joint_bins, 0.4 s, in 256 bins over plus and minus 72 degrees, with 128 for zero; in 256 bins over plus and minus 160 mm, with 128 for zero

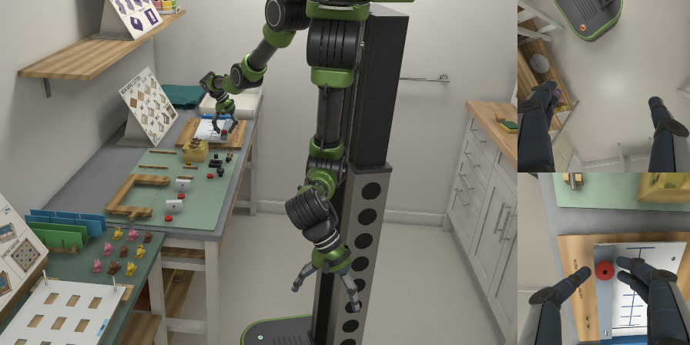R joints 70 38 39 -32 -97 -58, 221 -760 84, 4 0 -100, 98 -17 4, 36, tips 0 -27 145, 12 26 147, -12 26 146. L joints 65 -18 125 -38 -98 -113, 137 486 168, 0 -6 -100, -78 62 -3, 126, tips 0 75 145, 12 -74 147, -12 -74 147. Torso joints 816. Base. Camera 482 1324 949, -18 -87 -46, -98 19 3

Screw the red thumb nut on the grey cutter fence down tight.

128 110 159 124 163 62 73 128 128 128 128 128 128 128 128 128 128 128 128 128 128 128 255 128 128 128 128 128 128 128 128 128 128 128 128 128
